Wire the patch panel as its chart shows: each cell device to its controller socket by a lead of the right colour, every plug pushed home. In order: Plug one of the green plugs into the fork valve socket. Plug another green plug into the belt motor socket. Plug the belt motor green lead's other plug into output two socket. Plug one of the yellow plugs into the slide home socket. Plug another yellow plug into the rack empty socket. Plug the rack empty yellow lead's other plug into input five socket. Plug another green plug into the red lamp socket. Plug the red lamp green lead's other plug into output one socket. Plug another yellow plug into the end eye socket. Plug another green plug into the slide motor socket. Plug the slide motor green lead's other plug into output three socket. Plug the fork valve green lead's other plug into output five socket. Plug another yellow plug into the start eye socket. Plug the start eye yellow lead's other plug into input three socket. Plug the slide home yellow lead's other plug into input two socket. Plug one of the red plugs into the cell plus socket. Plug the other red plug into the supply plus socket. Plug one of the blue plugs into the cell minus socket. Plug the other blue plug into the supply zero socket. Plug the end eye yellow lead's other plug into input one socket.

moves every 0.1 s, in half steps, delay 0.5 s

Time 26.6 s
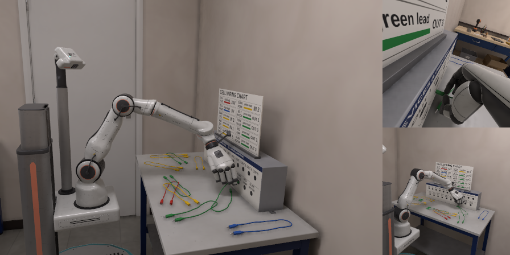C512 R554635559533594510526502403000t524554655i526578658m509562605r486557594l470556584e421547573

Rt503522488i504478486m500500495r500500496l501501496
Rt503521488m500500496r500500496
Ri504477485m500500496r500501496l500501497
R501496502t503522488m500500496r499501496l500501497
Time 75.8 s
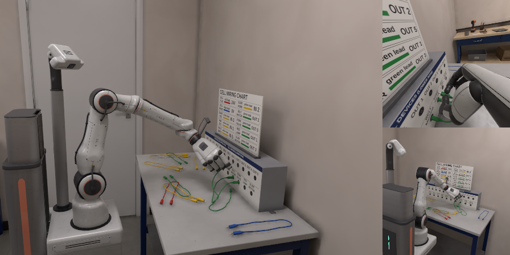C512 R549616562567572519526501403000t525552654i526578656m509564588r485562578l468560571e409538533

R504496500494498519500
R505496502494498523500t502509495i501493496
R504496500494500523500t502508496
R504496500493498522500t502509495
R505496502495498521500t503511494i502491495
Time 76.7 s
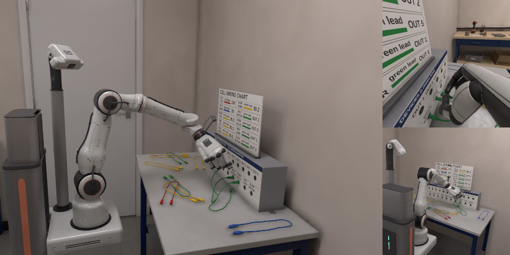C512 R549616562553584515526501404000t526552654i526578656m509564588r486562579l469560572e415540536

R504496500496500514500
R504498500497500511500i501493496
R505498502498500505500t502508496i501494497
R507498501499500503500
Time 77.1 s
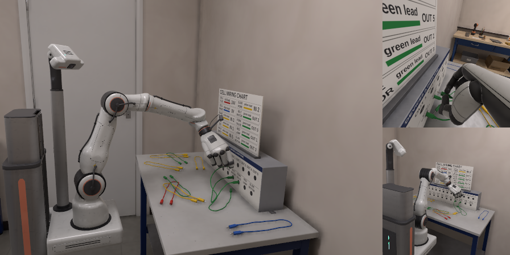C512 R550616563539591512527501404000t526552654i526578656m509564588r486562579l469560572e422542539

R510498502
R507498501
R504498500
R504498500
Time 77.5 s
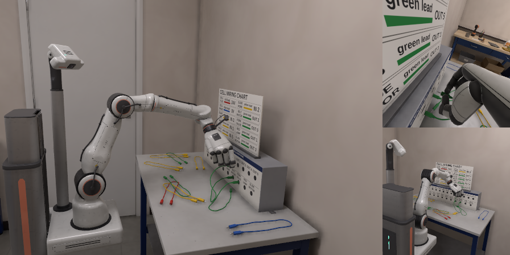C512 R551616563530595510527501404000t526552654i526578656m509564588r486562579l469560572e426544541

R504498500
R505498502
R505498502
R505498502
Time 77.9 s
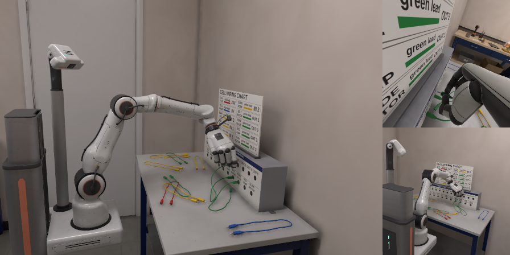C512 R553616563529595509527501404000t526552654i526578656m509564588r486562579l469560572e428545542

hold
Rt502509495i501493496
Rt502511494i502491495
Rt502513493i502489494
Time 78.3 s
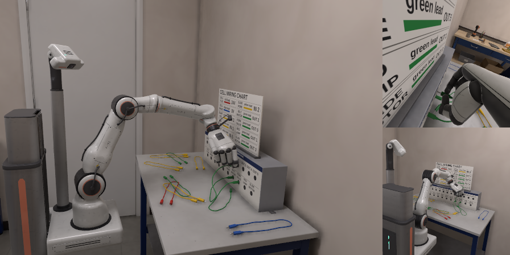C512 R554616564529595509527501404000t526552654i526578656m509564588r486562579l469560572e430546542

R502498499t503516492i503486492
R504498500500502500500t503518491i503484491
R508498502500506500500t503519490i503483490
R511498503500506500500i502482489
R512496505499504498500i499481487
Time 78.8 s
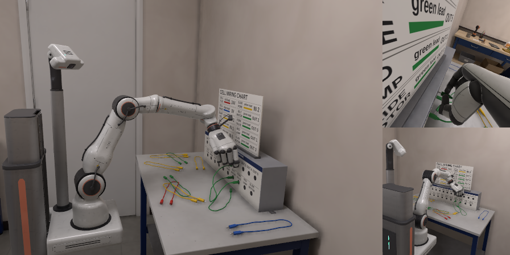C512 R555616564530595509527501404000t526552654i526578656m509564588r486562579l469560572e430546542

R513496502
R513498502502502499500i504483489
R513498502
R513498502
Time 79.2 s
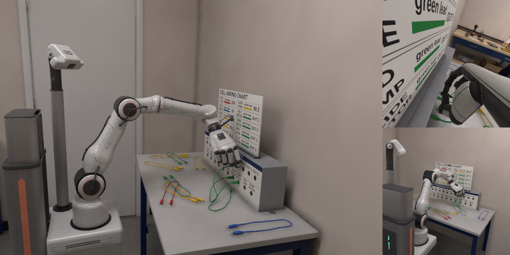C512 R556616564530595508524501403000t524553654i529578657m509564588r486562579l469560572e432547544

R508498502
hold
hold
Rt504510495i502491495
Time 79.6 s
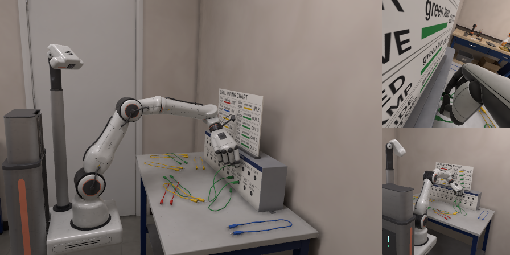C512 R557616565530595508522501403000t523553654i526578656m509564588r486562579l469560572e434548544

R503498501t499500500i500499500
R502498499t500499500i500501500
R499498498t500498500i500501500
R491500496500498500500t501497500i500502500
R481498494499498498500t501497500i500503500
R475498491501498497500t501494500i499507499m500498506r500497504l501498505
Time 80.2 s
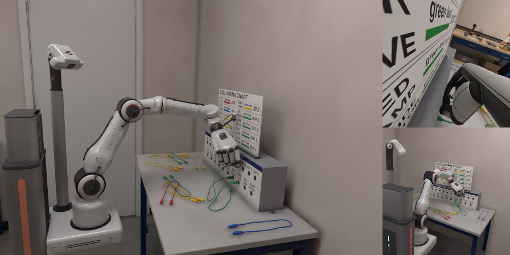C512 R558616565530595508522501403000t523553654i526579656m509564588r486562579l469560572e434548545

R475496491502498495500t501497501i499506500m500497510r500498504l500499505
R478496489501498497500i499503500m500498512r500497509l501497508
R482496492501498497500m500500509r500499506l500499505
R490498494m499501506r500499503l500500502
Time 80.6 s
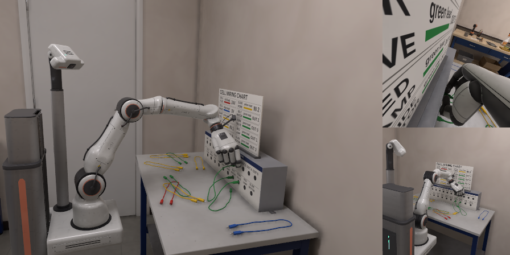C512 R557616565531595508523501403001t523551654i526581657m509564588r486562579l469560572e432547544

R494498497r500500503l501500502
R496498497m500500502l501500502
Rr500500503
Rt500499500r500500503l500499502
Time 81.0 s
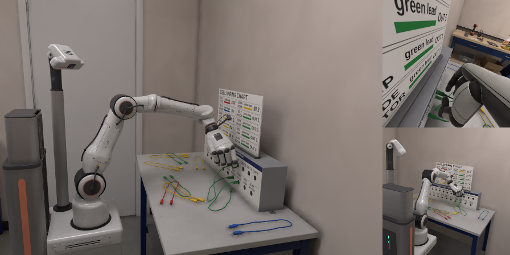C512 R552615563533594510525501403006t524547655i525587656m509561600r486558587l469557579e426544541

hold
R497496499t500498500i500501500r500499502
R492486498l501499501
R486474499
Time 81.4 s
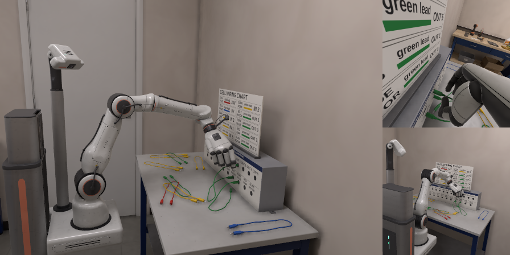C512 R551615563534594510525501403006t524547655i525587656m509561605r486558591l469557582e426543540

R473462505
R461454516
R444456535500502500500
R431466553500504500500
R425476563499506498500
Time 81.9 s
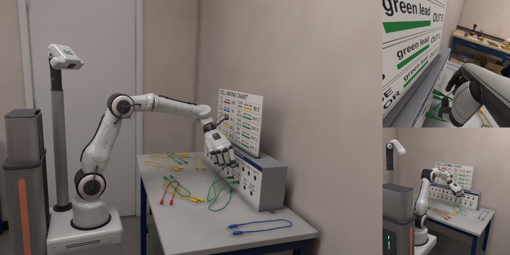C512 R550613563534594510525501403009t524545655i525588657m509562605r486557594l470555584e424543540

R425484567499506498500
R423490568500506500500
R423496568503506501500
R423498568502506499500
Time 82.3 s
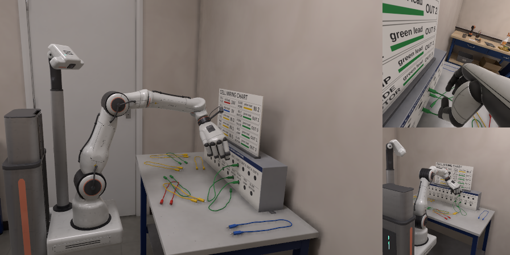C512 R540604568534593510524501403009t524545655i525588657m509562605r486557594l470555585e417541539

R423498568500506500500
R422500571500508500500
R426504569502508499500
R423514568502506499500
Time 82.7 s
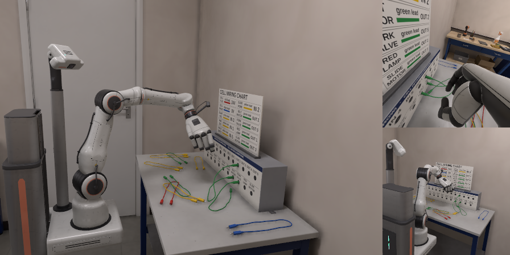C512 R524601583537593507520500402009t524545655i525588657m509562605r486557594l470555585e412540541

R426524565502506499500
R429536563502508499500
R433548561501508502500
R441560554501506502500
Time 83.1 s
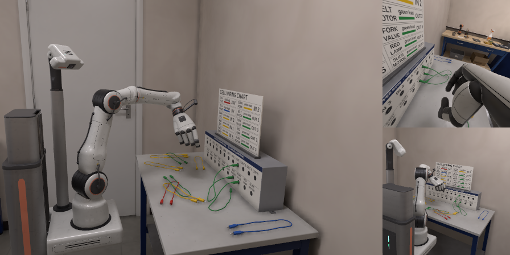C512 R507601598539592505514500401009t524545655i525588657m509562605r486557594l470555585e410540545

R445570550502506499500
R449578545502504499500
R454580541501504502500
R466574534501504502500
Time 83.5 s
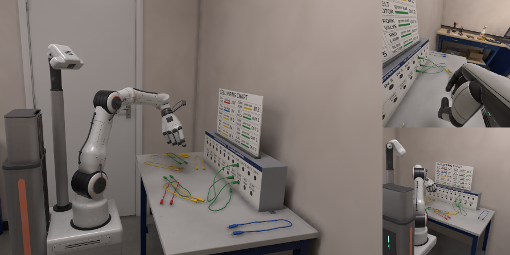C512 R491607613541591503508500400009t524545655i525588657m509562605r486557594l470555585e410543553

R477562526
R490544515503500501500
R498526505
R503512501
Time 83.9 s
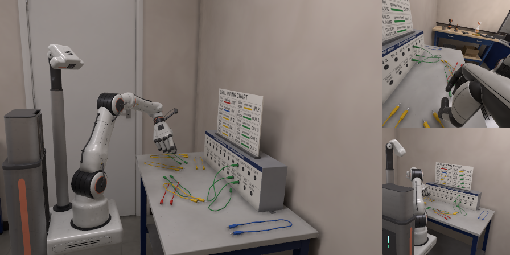C512 R480623624543590501504500400009t524545655i525588657m509562605r486557594l470555585e410547563

R503506501
R500502500
R499500498
hold
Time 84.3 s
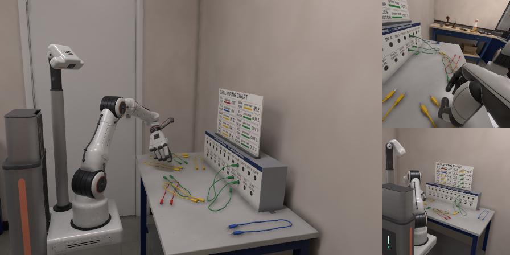C512 R476635629543590500502500400009t524545655i525588657m509562605r486557594l470555585e410550568

hold
R509506500
R520516499500498500500
R531528499500496500500
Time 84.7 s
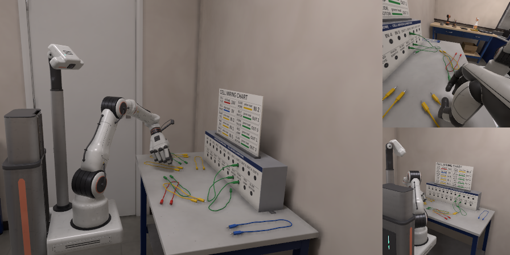C512 R476636629542591501502500400009t524545655i525588657m509562605r486557594l470555585e411550568

R537536501500494500500
R530538500
R515530499
R504522498
R501514497
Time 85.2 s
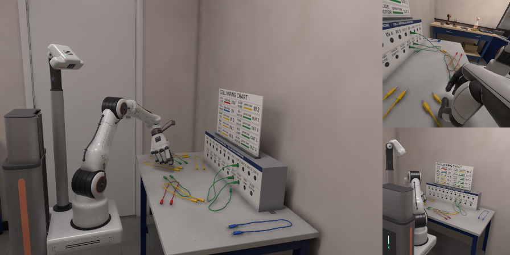C512 R479639629542591501503500400009t524545655i525588657m509562605r486557594l470555585e412551570

R499506498
R499502498
hold
hold
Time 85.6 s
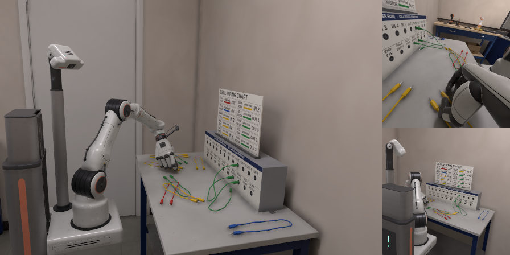C512 R484647630542591502505500400009t524545655i525588657m509562605r486557594l470555585e415553573

Rt500505500i501495500
hold
Ri500495500
Rt499503500i500495500
Rt499498500i499500500
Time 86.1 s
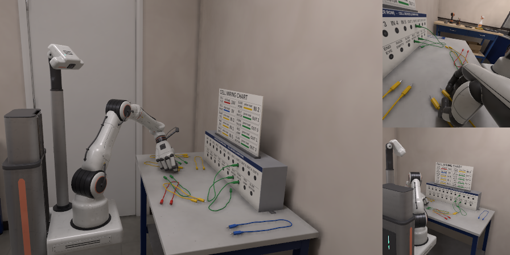C512 R485648630542591502505500400008t525545654i525588656m509562605r486557594l470555585e415553573

Rt500506498i501493497m500500499r500500498l500501499
Rt502514493i503486492m500500496r500500496l501500496
Rt502520490i504480489m500500495r500500496l501501496
Rt502517492i503483491m500500495r500500496l501501496
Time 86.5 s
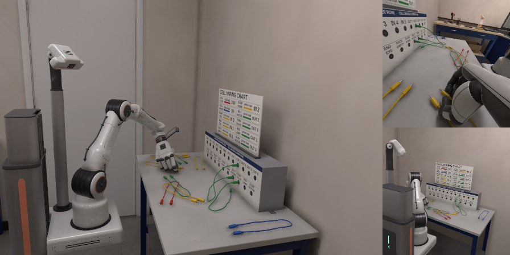C512 R485648630542591502505500400002t525550654i526583657m509562605r486557594l470555585e415553573

Rt502513495i502487494m500500495r500500496l501501496
Rt502509497i499491496m500500496r500500496
Rt502512495i498489494m500500496r500501496l500501497
Rt503514494i501486493m500500496r500501496l500501497
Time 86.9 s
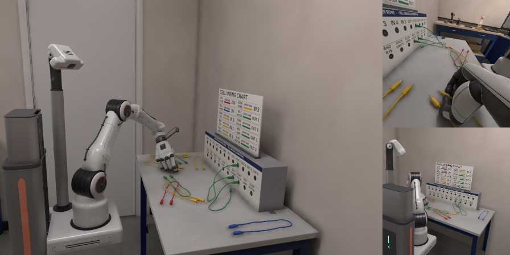C512 R485648630542591502505500400000t525552653i526579655m509562602r486557591l470556582e415553573

Rt503516493i502485492m500500496r500501496l500501497
R498498496t503518491i502482489m500501496r499501496l500501497
R498490496t504521490i503480488r499501497
R503474496m500502498r499502498l500501498
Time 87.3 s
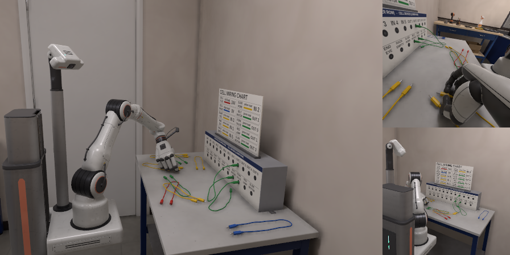C512 R485648630542591502505500400000t524552654i527579656m509562596r486557586l470557577e415553573

R506454494t503517492i501483491m500502498l500501499
R510434490501498497500t503513494i502487493m500501497r500502498l500501498
R516416483502498495500t503510495i502490494m500501498r500502498
R522406477501496493500t503513494i501488493l501500500
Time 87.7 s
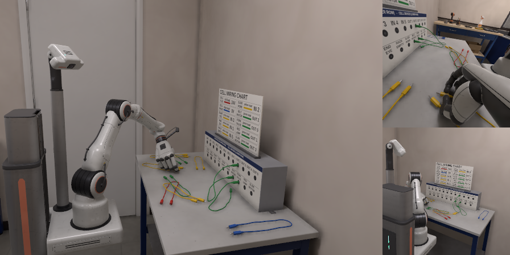C512 R484648630542591502505500400000t524553654i529578657m509562591r486558581l469559573e415553572

R526402472500494491500t504515492i503486491m500500501r499501500
R530406468501496488500t504517491i503484490
R535408463501496488500t504519490i504482489l500500501
R544418456501494488500t504521489i504480487
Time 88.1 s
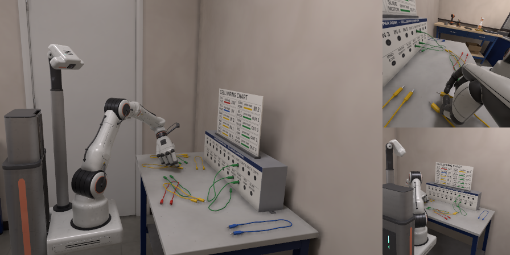C512 R486637628543590503506501400000t523553655i526578657m509564588r486560579l469560571e413549567

R556432447500492487500m500500501
R563452439501492486500
R571472433501494486500
R575488428502494487500
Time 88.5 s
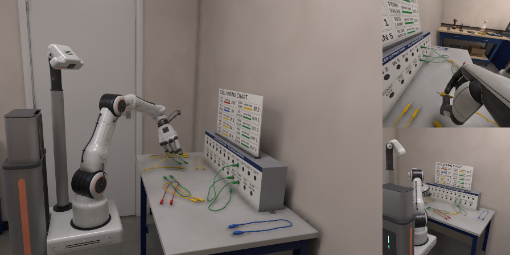C512 R493615622549587506510501401000t523553654i526578657m509564588r485561579l469560572e411544557

R577500427502494487500
R574508426502494487500
R573518429502494487500
R569536438502494487500
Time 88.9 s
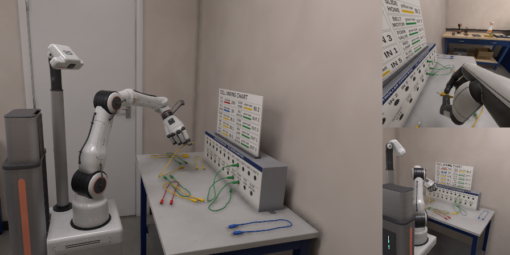C512 R506602611556582510516501401000t523553655i527578657m509564589r485561579l468560572e409540546

R558564455502494490500
R545584474502496490500
R536598487502498492500
R526594497
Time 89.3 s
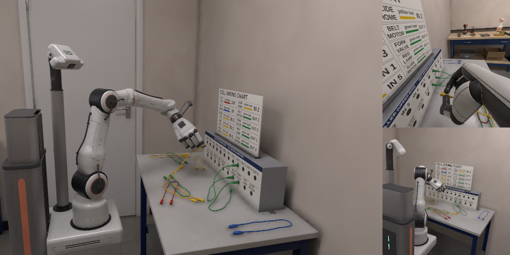C512 R523603595562577515522502402000t523553655i527578657m509564589r485561579l468560572e407539539

R519582501
R513564502
R507542501
R503520501500498500500
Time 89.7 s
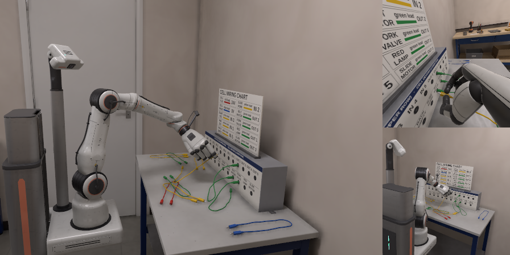C512 R536617587566572519526502403000t523553655i527578657m509564589r485561579l468560572e412540540

R500510500t503519490i503481488
R499504498t503515492i502485491m500500499r500501499l501500499
R499502498t502510495i501489494m500500498r500501498l500500499
Rt502509495i502490494m500500499r500501499
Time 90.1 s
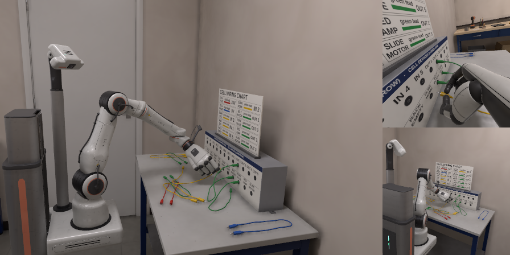C512 R541634588567572519526501403000t523553655i527578657m509564589r485561579l468560572e418542546

Rl501500500
Rm500500501r500500501l501500501
hold
hold
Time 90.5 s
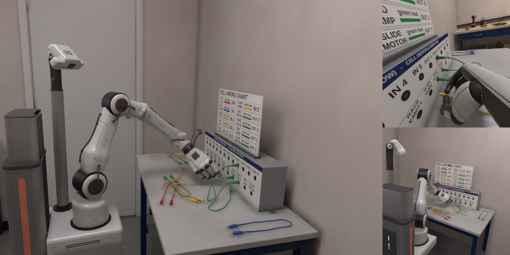C512 R541636588567572520527501404000t523553655i526578657m509564589r485561579l468560572e419543546

R502496499498502508500
R504496500496504518500
R506496499493506522500t502511495
R506496499493504522500t502513494i502488493
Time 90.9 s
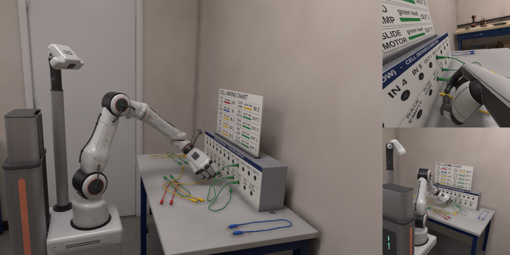C512 R541636588567572520527501404000t523553654i527578657m509564588r485562579l468560571e419543546

R505494502495504521500t502512494
R505494502495504521500t502513494
R505496502496502518500t501510496i501491495
R504496500495502516500t502512494i502489493
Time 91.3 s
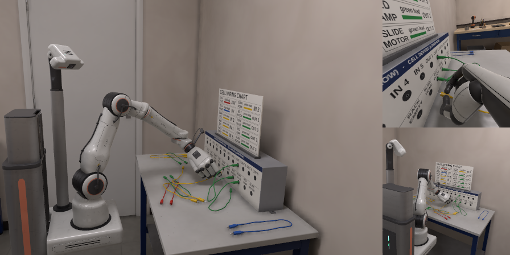C512 R541636588561578517525501403000t523553654i527578657m509564588r485562579l468560572e422544548

R506496499495504516500t502514493i502486492
R504496500496504514500t502510495i502490494
R504496500497502511500i502489494
R504496500497502511500i502490494
